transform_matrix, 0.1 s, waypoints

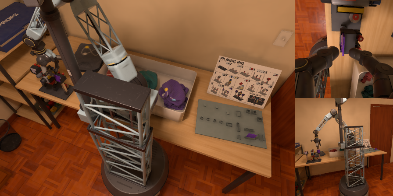R 134 611 264, 6 0 -100, 100 -2 6, 18, tips 0 -21 175, 30 124 157, 0 20 178, -30 125 157. Base. Camera -507 -310 1181, 57 22 -79, 36 -93 0
matrix: 0.022 0.998 0.058 0.134 1.000 -0.022 0.003 0.611 0.004 0.058 -0.998 0.264; gripper: 0.018; thumb: 0.000 -0.021 0.175; index: 0.030 0.124 0.157; middle: 0.000 0.020 0.178; ring: -0.030 0.125 0.157
base: 0.000 0.000 0.000

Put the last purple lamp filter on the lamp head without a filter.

matrix: 0.021 0.997 0.069 0.135 1.000 -0.022 0.002 0.610 0.003 0.069 -0.998 0.270; gripper: 0.021; thumb: 0.000 -0.023 0.175; index: 0.030 0.125 0.157; middle: 0.000 0.022 0.178; ring: -0.030 0.124 0.157
base: 0.000 0.000 0.001
